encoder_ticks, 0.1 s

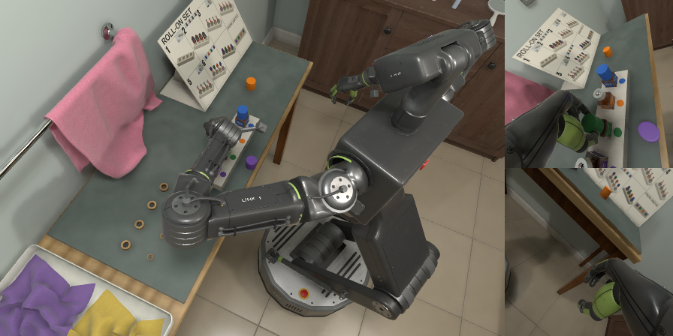R joints 31 91 -80 113 -120 8 -171, 317 -381 717, 0 0 -100, 87 49 0, 33, tips 15 23 124, 23 71 125, 6 71 125, -10 41 66, -21 39 60. L joints 113 63 -126 129 60 -43 48, 415 187 894, 0 0 -100, -85 52 0, 18, tips 15 -24 124, 15 -68 125, 6 -45 62, -10 -43 56, -22 -42 51. Torso joints 375. Base. Camera -45 611 1836, 31 -39 -87, -71 -70 6
2403,3085,1136,3334,681,2144,98,33,15,23,124,23,71,125,6,71,125,-10,41,66,-21,39,60,3331,2761,611,3518,2726,1563,2600,18,15,-24,124,15,-68,125,6,-45,62,-10,-43,56,-22,-42,51,375,0,0,2048

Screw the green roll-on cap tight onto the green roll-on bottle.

2403,3085,1136,3334,681,2144,98,33,15,23,124,24,70,125,6,71,126,-10,41,65,-21,39,59,3351,2766,587,3484,2847,1631,2396,3,16,-38,121,17,-55,122,6,-44,63,-10,-43,56,-22,-42,51,375,0,0,2048
